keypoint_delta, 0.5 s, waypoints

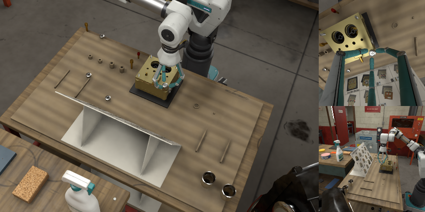R 97 1116 862, 0 100 0, 21 0 -98, 28, tips 0 -20 199, 18 10 199, -17 10 199. Base. Camera 1250, 5 83 56, 100 -7 0

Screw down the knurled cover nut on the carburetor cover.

R500504499460499462543499535t500499500i500500500m500500500 B500500500
